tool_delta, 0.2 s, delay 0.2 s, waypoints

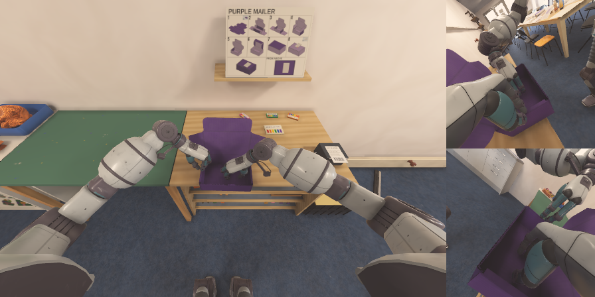R 59 719 413, -1 100 9, -100 -1 -2, 40, tips 22 28 154, 30 89 155, 6 88 154. L -111 640 420, 1 100 0, -100 1 3, 0, tips 22 -46 153, 30 -65 155, 6 -65 154. Base. Head 0 50. Camera 1543, 0 77 64, 100 0 0

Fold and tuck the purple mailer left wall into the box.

R504500514498502500504t506496501i500501500m500500500 L499501510500501500501t500486496i499508497m500505499 B500500500 E501500
